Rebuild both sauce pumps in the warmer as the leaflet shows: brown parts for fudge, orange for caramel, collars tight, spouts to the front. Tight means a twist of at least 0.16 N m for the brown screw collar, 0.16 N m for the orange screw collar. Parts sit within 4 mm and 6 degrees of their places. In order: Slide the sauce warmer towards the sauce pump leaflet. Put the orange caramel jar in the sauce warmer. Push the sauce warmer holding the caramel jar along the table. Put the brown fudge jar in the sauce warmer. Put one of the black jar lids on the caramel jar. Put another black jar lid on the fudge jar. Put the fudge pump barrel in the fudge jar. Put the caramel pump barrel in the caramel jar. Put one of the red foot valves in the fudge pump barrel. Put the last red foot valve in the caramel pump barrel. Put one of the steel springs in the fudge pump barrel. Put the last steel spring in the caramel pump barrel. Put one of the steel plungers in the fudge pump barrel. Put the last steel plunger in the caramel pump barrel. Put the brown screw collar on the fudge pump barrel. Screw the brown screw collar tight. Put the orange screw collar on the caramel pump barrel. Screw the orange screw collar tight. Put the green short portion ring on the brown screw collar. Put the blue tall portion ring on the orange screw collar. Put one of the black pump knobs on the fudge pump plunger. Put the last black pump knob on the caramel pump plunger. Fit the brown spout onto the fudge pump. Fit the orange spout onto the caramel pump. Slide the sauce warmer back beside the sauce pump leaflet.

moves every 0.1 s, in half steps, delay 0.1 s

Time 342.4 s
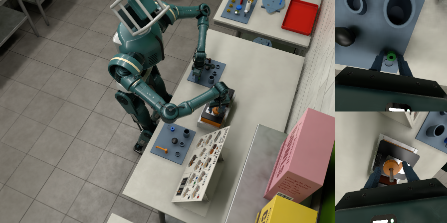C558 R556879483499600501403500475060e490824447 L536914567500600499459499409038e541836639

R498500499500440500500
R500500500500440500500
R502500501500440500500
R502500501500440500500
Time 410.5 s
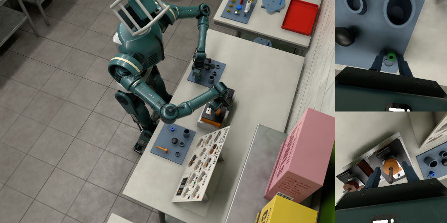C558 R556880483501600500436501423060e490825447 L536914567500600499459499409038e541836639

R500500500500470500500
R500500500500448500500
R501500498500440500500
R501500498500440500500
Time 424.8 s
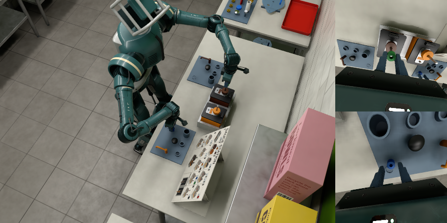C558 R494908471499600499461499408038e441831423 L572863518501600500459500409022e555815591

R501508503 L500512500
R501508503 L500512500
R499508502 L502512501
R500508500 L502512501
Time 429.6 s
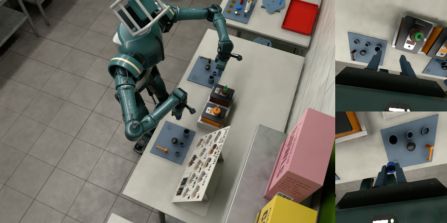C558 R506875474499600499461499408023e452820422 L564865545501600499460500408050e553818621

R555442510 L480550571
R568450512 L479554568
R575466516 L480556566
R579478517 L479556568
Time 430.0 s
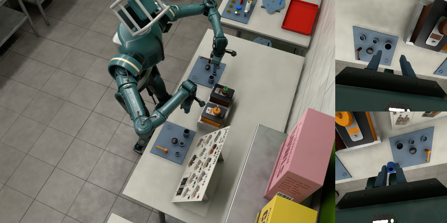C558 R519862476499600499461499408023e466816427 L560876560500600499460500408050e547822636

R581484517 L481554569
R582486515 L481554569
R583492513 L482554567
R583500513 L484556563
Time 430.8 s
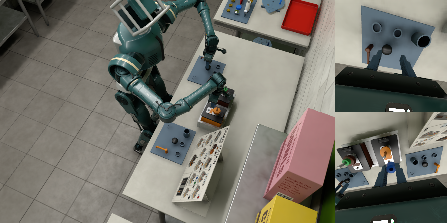C558 R553860483498600499461499408023e491814445 L552902585500600500460500408050e533824654

R518506500 L499516502
R504502500501500498500
hold
L500498500
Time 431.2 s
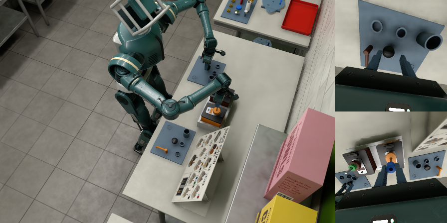C558 R557861483499600500461499408023e492814446 L552905586500600500460500408050e533825654

hold
hold
R500502500 L501500503
R500504500 L502504505
R500506500 L502506510
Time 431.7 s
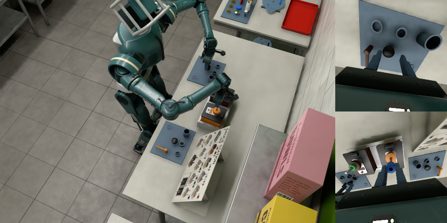C558 R556861483500600500461500408023e491815446 L552905586500600500460500408050e533825654

R500506500 L504506511
R500506500 L502508505
R500508500 L499510502
R501512498 L500510500
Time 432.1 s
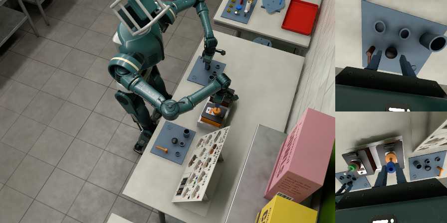C558 R556863483499600500461499408023e491815446 L553907588500600500460500408050e533825655

R501512498 L500510500
R500510500 L500512500
R499510502 L500510500
R499512502 L500510500
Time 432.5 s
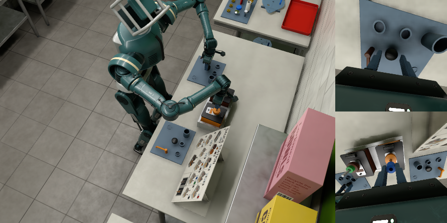C558 R556865483499600500461500408023e491817446 L553909588500600500460500408050e533826655

R500512500 L500510500
R500510500 L500510500
R498510499 L500510500
R498512499 L500510500
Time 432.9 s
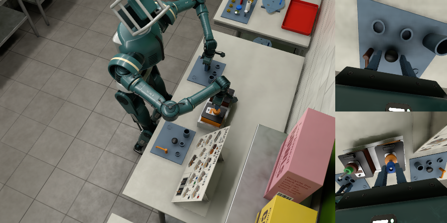C558 R556868483499600500461499408023e491818446 L553911588500600500460500408050e533827654

R500512500
R500510500
R499510502
R500512500
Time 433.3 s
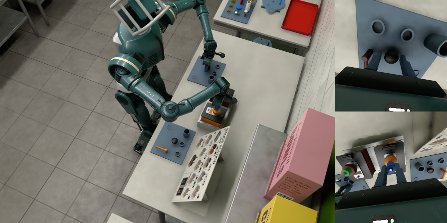C558 R556870483499600500461500408023e491819446 L553912588500600500460500408050e533827654

R500512500
R500510500
R500510500
R502510501
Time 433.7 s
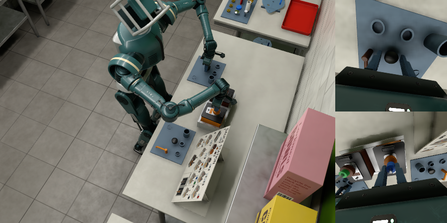C558 R556873483499600500461499408023e491820446 L553912588500600500460500408050e533827654

R502512501
R499512502
R499510502
hold
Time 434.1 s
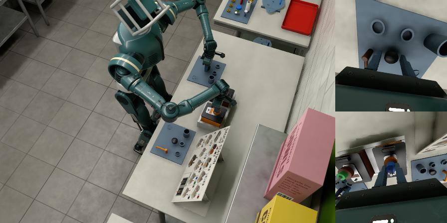C558 R556875484500600500461500408023e491821447 L553912588500600500460500408050e533827654

R500500500
hold
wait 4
R500500500500500500514 L500500500500500500460
L500500500500500500460
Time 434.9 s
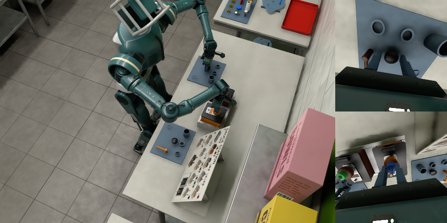C558 R556875484500600500461500408026e491821447 L553912588500600500460500408050e533827654

L500500500500500500460
L500500500500500500460
hold
hold
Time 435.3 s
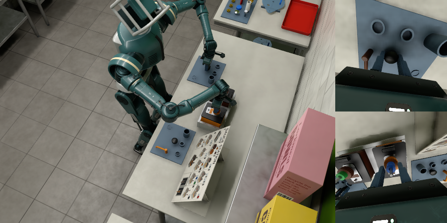C558 R556875484500600500461500408037e491821447 L553912588500600500460500408034e533827654

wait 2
R500488500 L500486500
R500474500 L500470500
R499450497 L501448498
R494434495500500500513 L503428495
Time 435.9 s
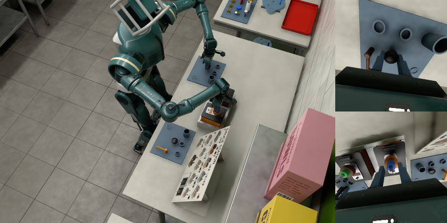C558 R556869483500600500461500408037e491818446 L553906588500600500460500408034e532825655

R470440485 L505416485
R445462472 L507414477
R432486461 L508412466
R430504458 L509414460
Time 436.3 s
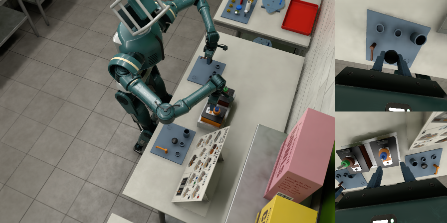C558 R546860478500600500461500408050e483815438 L554887583501600499460500408034e534820655

R429518459 L509416460
R430526462 L510416458e533480465
R431536463 L514422451500502500500
R432544461 L516432441
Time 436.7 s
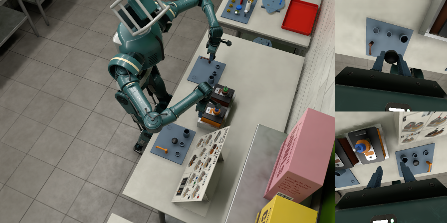C558 R530866469500600500461500408050e468818428 L557868573500600499460500408034e541817647

R439550462 L518452429
R441556466 L521468419
R443558467 L524480413
R443556467 L524486413
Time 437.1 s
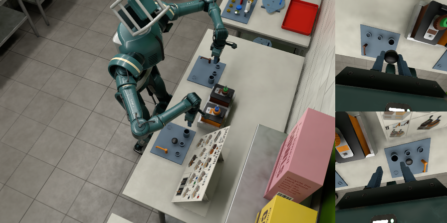C558 R517877461500600500461500408050e452821423 L561860556500600500459500409034e551816630

R441558466 L522488412
R441558466 L522490412
R443558467 L525492412
R447558471 L526496413
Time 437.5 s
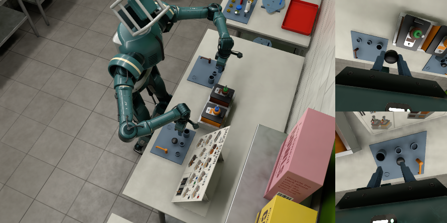C558 R504890454500600500461500408050e438823421 L566858537500600500460500409034e556815610

R459564479 L526506414
R473566486 L522514421
R484552492e495506502 L516516441
R493532496 L509512464
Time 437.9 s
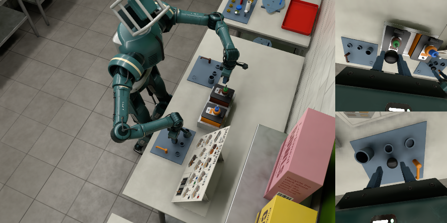C558 R497904450499600500461500408050e432825421 L571860520500600500459500409034e556815593

R498514499 L505506485
L502502496
hold
hold
R499500502
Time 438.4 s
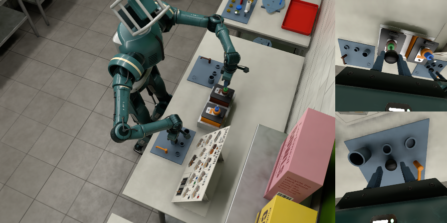C558 R497905450499600500461500408050e433825421 L571861518500600499459500409034e555815591

R496504503 L500504500
R496506503 L500508500
R496508503 L502510501
R499510502 L503510499
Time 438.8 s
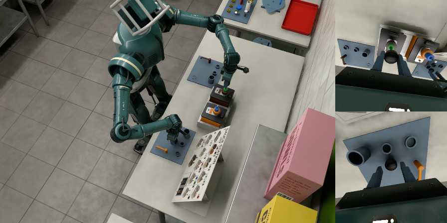C558 R497907451499600500461499408050e433825421 L571862518500600499459500409034e555815591

R500510500 L501510498
R502510501 L498512499
R500510500 L500512500
R500510500 L500512500
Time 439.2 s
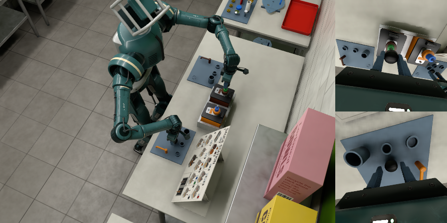C558 R496909451499600500461500408050e433826421 L571865518500600500459500409034e555817591

R500510500 L500510500
R500510500 L498510499
R500510500 L500510500
R500498500 L500500500
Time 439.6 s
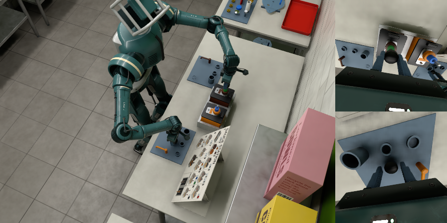C558 R496911451499600500461499408050e434827422 L571866518501600499459500409034e555817591

hold
hold
hold
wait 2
R500506500500500500496 L500500500500500500515
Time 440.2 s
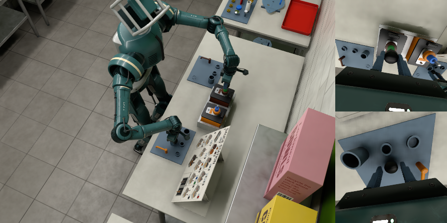C558 R496910451499600500461500408050e433827422 L571866518500600500459500409034e555817591

R500512500 L500500500500500500514
R502512501
R502508501
R500504500 L500500500
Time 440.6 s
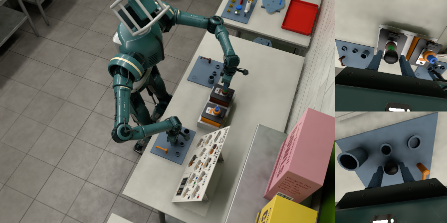C558 R497912451499600500461500408046e434828422 L571866518500600500459500409048e555817591

hold
R500500500500500500460
R500500500500500500460
R500500500500500500460
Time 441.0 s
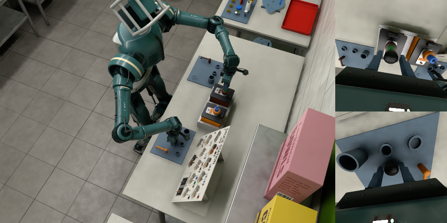C558 R497913451499600500461500408036e434828422 L571866518500600500459500409048e555817591

R500500500500500500464
hold
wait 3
R498490499 L500488500
R498474499 L499472502500500500480
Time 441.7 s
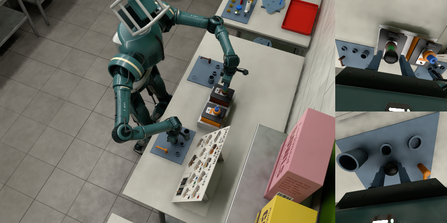C558 R497913451499600500461500408034e434828422 L571866518500600500459500409048e555817591

R499452502 L496448507
R503434504 L495436520
R508424506 L492454547
R515424510 L485486573
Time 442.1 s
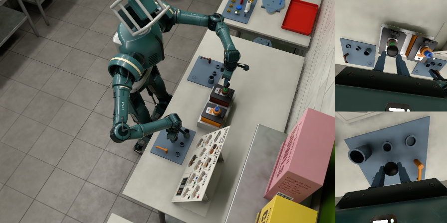C558 R497901451500600500461500408034e431823421 L570854521501600499459500409028e556812596

R524424514 L484506588500498500500
R530426515 L486514589
R532428516 L488520586
R535428515 L488526581
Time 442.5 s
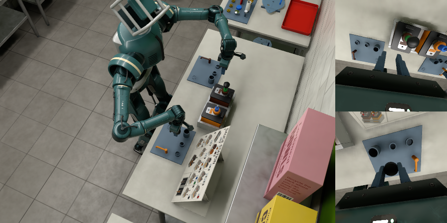C558 R502884454500600500461500408034e437820420 L567855540501600499460500408028e555814615

R534428517e542480501 L487538579
R535430520 L488546577
R545436523 L489548575
R553448527 L490548573
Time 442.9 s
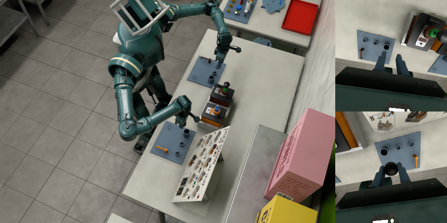C558 R510868458500600500461500408034e447817421 L565864557501600499460500408028e549818633

R560464533 L489550575
R564476537 L486550576
R568484539 L485550573
R570488538 L486550571
